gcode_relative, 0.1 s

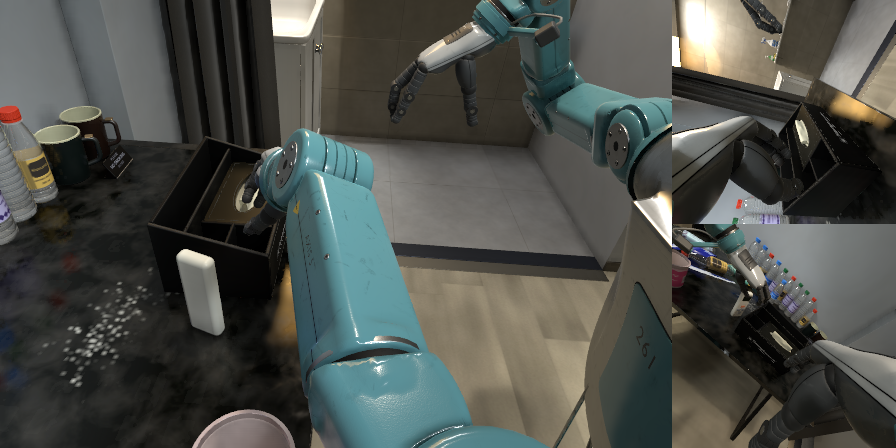R 366 -397 236, 0 0 -100, 100 0 0, 96, tips 15 -12 123, 21 106 124, 4 106 125. L 610 -203 172, 53 -18 -83, -5 97 -25, 31, tips 15 -24 124, 21 -70 125, 4 -70 125. Camera 491 264 514, 2 -80 -60, -100 -6 4

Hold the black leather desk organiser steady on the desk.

T2 G91 G1 X2.1 Y-3.0 Z-8.0 A0.3 B-0.8 C-2.3 S31.7
